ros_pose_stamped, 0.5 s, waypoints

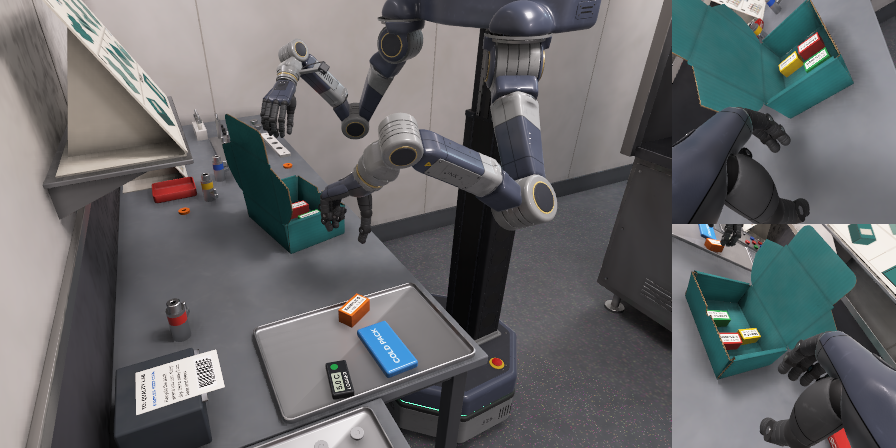R 436 -242 172, 14 15 -98, 65 73 21, 52, tips 15 13 124, 21 80 125, 4 80 125, -13 81 122, -27 83 109. L 494 238 115, 10 2 -100, -35 94 -1, 61, tips 15 -9 124, 24 -85 125, 6 -85 126, -10 -40 66, -22 -39 60. Base. Camera 840 926 570, -37 -79 -50, -89 45 -4
right_pose: {position: {x: 0.4365, y: -0.2416, z: 0.1723}, orientation: {x: 0.355, y: 0.929, z: 0.096, w: 0.040}}
right_gripper: {position: 0.0519}
right_thumb: {thumb_x: 0.0152, thumb_y: 0.0132, thumb_z: 0.1245}
right_index: {index_x: 0.0208, index_y: 0.0798, index_z: 0.1252}
right_middle: {middle_x: 0.0039, middle_y: 0.0803, middle_z: 0.1255}
right_ring: {ring_x: -0.0127, ring_y: 0.0806, ring_z: 0.1219}
right_little: {little_x: -0.0275, little_y: 0.0828, little_z: 0.1094}
left_pose: {position: {x: 0.4935, y: 0.2383, z: 0.1152}, orientation: {x: -0.180, y: 0.983, z: 0.003, w: 0.049}}
left_gripper: {position: 0.0615}
left_thumb: {thumb_x: 0.0148, thumb_y: -0.0087, thumb_z: 0.1243}
left_index: {index_x: 0.0236, index_y: -0.0851, index_z: 0.1254}
left_middle: {middle_x: 0.0062, middle_y: -0.0853, middle_z: 0.1256}
left_ring: {ring_x: -0.0101, ring_y: -0.0400, ring_z: 0.0662}
left_little: {little_x: -0.0216, little_y: -0.0390, little_z: 0.0597}
base: {forward: 0.0000, left: 0.0000, turn_left: 0.000}

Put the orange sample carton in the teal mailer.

right_pose: {position: {x: 0.4366, y: -0.2412, z: 0.1723}, orientation: {x: 0.355, y: 0.929, z: 0.096, w: 0.039}}
right_gripper: {position: 0.0520}
right_thumb: {thumb_x: 0.0155, thumb_y: 0.0135, thumb_z: 0.1244}
right_index: {index_x: 0.0207, index_y: 0.0791, index_z: 0.1252}
right_middle: {middle_x: 0.0039, middle_y: 0.0804, middle_z: 0.1255}
right_ring: {ring_x: -0.0127, ring_y: 0.0808, ring_z: 0.1219}
right_little: {little_x: -0.0275, little_y: 0.0829, little_z: 0.1094}
left_pose: {position: {x: 0.5324, y: 0.3494, z: 0.0868}, orientation: {x: -0.230, y: 0.973, z: -0.001, w: 0.000}}
left_gripper: {position: 0.0617}
left_thumb: {thumb_x: 0.0149, thumb_y: -0.0085, thumb_z: 0.1243}
left_index: {index_x: 0.0236, index_y: -0.0853, index_z: 0.1254}
left_middle: {middle_x: 0.0061, middle_y: -0.0855, middle_z: 0.1257}
left_ring: {ring_x: -0.0102, ring_y: -0.0402, ring_z: 0.0657}
left_little: {little_x: -0.0212, little_y: -0.0395, little_z: 0.0594}
